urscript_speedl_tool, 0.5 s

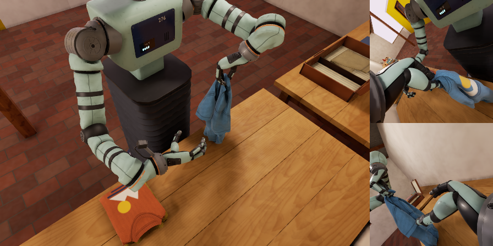R 19 610 426, 38 9 92, 93 0 -38, 66, tips 13 0 105, 18 78 106, 3 79 105. L 129 530 597, 0 100 0, 99 0 11, 0, tips 15 -29 106, 18 -42 106, 4 -40 105. Base. Camera 1713, 0 78 62, 100 0 0

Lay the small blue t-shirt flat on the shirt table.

speedl(in_tool([0.024, 0.010, 0.102, 0.11, 0.04, 0.00]), a=5) # right
rq_move(154) # right
set_thumb([0.001, 0.029, -0.002]) # right
set_index([0.000, -0.023, -0.001]) # right
set_middle([0.000, -0.020, -0.001]) # right
speedl(in_tool([0.000, -0.001, 0.001, 0.00, 0.00, 0.00]), a=5) # left
rq_move(255) # left
set_thumb([0.000, 0.000, 0.000]) # left
set_index([0.000, 0.000, 0.000]) # left
set_middle([0.000, 0.000, 0.000]) # left
set_base([0.000, 0.000, 0.000])
